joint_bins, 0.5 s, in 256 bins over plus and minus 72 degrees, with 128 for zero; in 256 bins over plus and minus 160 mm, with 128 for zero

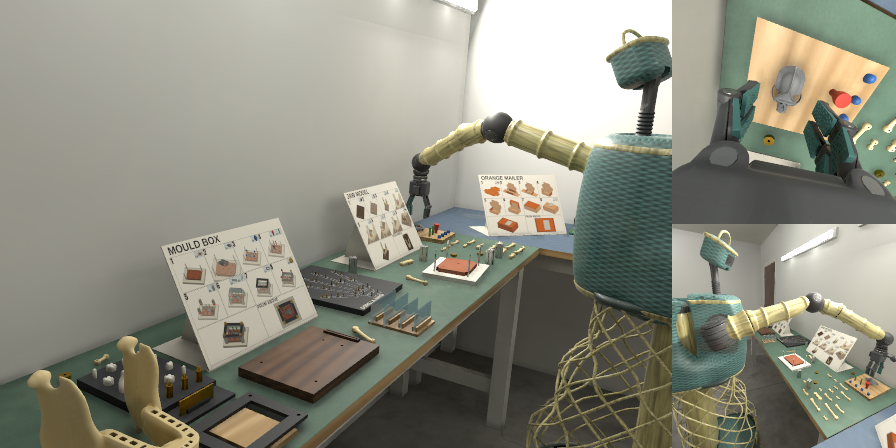R joints 110 -6 -34 56 39 -64 55, 973 -363 961, -1 1 -100, -99 -14 1, 70. Torso joints 682. Base. Camera -272 1917 1487, 58 -78 -22, -79 -61 4

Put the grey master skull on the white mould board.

127 128 128 127 128 129 128 159 128 128 128 128
